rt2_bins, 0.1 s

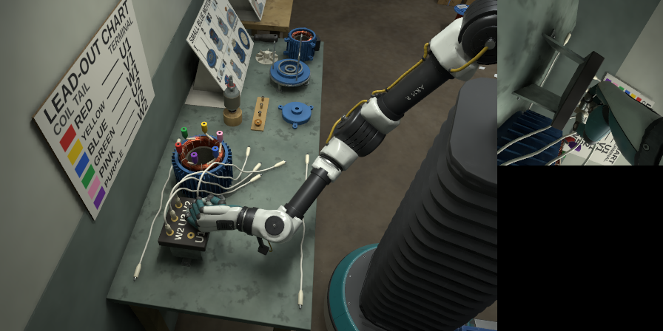R 322 -659 124, -49 -86 -14, 87 -50 6, 0, tips 17 35 106, 19 56 108, 7 45 63, -10 43 56, -22 42 51. Base. Camera 752 -300 911, -58 -28 -77, -44 90 0

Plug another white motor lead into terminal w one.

0 128 128 127 128 128 128 255 128 129 127 128 127 127 128 128 128 128 128 128 128 128 128 128 128 128
